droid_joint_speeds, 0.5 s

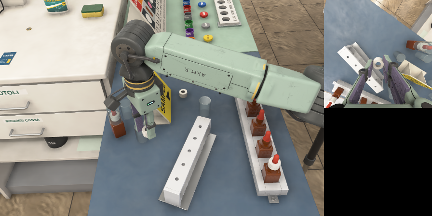R joints -56 117 87 74 65 100 -50, 774 153 155, 1 0 -100, 50 -87 0, 25. Torso joints 617. Base. Camera 697 639 715, 5 -70 -71, -100 1 -8

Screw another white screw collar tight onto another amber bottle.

[-0.38, -0.05, -0.30, 0.49, -0.02, 0.07, -0.89, 0.81, 0.001, 0.000, 0.000, 0.000]
